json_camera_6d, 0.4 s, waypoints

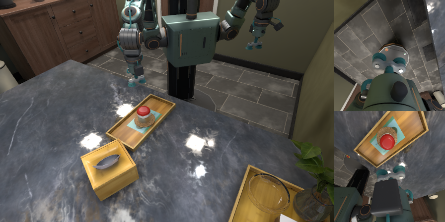R -126 -118 800, 2 73 68, -85 37 -38, 40. L 409 -298 891, 2 73 68, -97 17 -15, 40. Camera 646, -2 -73 -68
{"right": {"position": [-0.126, -0.118, 0.800], "rotation": [0.532, 0.568, -0.628, -0.846, 0.372, -0.381], "gripper": 0.040}, "left": {"position": [0.409, -0.298, 0.891], "rotation": [0.225, 0.658, -0.718, -0.974, 0.170, -0.149], "gripper": 0.040}}

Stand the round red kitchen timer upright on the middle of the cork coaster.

{"done": true}
